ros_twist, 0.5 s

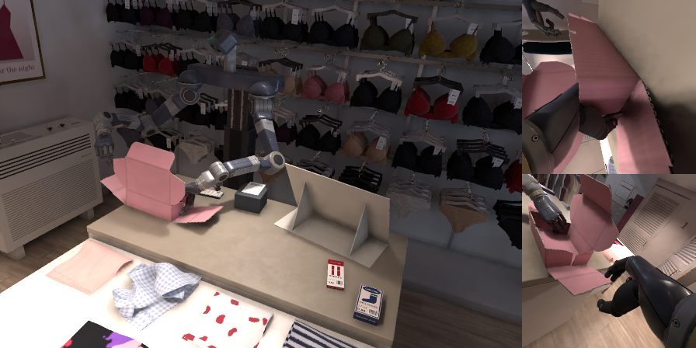R 591 -284 130, 20 31 -93, 71 60 36, 47, tips 15 16 124, 24 78 126, 6 79 125, -10 40 66, -21 39 59. L 644 117 24, 73 4 -69, -5 100 0, 0, tips 16 -31 122, 20 -44 123, 5 -45 124, -13 -46 121, -28 -49 110. Base. Camera 1716 939 820, -84 -36 -41, -42 90 7

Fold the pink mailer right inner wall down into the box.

right_twist: {linear: {x: -0.006, y: -0.048, z: -0.047}, angular: {x: 0.25, y: 0.36, z: -0.37}}
right_gripper: {position: 0.047}
right_thumb: {thumb_x: 0.000, thumb_y: -0.002, thumb_z: 0.000}
right_index: {index_x: 0.000, index_y: 0.000, index_z: 0.000}
right_middle: {middle_x: 0.000, middle_y: 0.000, middle_z: 0.000}
right_ring: {ring_x: 0.000, ring_y: 0.000, ring_z: 0.000}
right_little: {little_x: -0.001, little_y: 0.000, little_z: 0.002}
left_twist: {linear: {x: 0.000, y: 0.000, z: 0.000}, angular: {x: 0.00, y: 0.00, z: 0.00}}
left_gripper: {position: 0.000}
left_thumb: {thumb_x: 0.000, thumb_y: 0.000, thumb_z: 0.000}
left_index: {index_x: 0.000, index_y: 0.000, index_z: 0.000}
left_middle: {middle_x: 0.000, middle_y: 0.000, middle_z: 0.000}
left_ring: {ring_x: 0.000, ring_y: 0.000, ring_z: 0.000}
left_little: {little_x: 0.000, little_y: 0.000, little_z: 0.000}
cmd_vel: {linear: {x: 0.000, y: 0.000}, angular: {z: 0.000}}
